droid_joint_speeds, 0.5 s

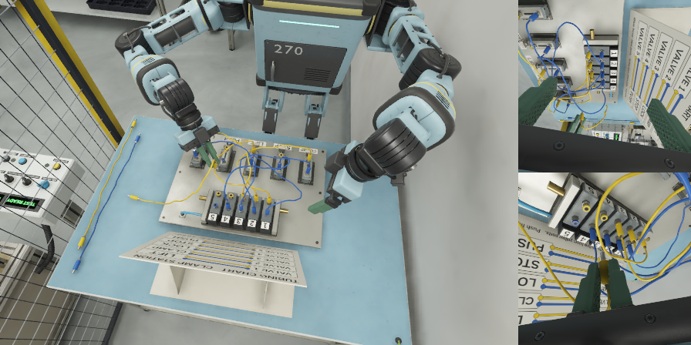R joints 76 59 -58 113 79 -65 0, 510 -221 206, 37 45 -81, -76 65 1, 11. L joints 116 10 -81 40 109 -96 -70, 619 75 343, -9 -37 -93, 97 -25 1, 110. Torso joints 476. Base. Camera 943 -26 911, -51 -7 -86, -15 99 1

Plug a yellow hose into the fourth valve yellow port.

[-0.27, -0.18, -0.12, -0.27, -0.08, 0.55, -0.38, 1.00, 0.00, 0.00, 0.00, 0.00, 0.00, 0.00, 0.00, 0.00, -0.001, 0.000, 0.000, 0.000]
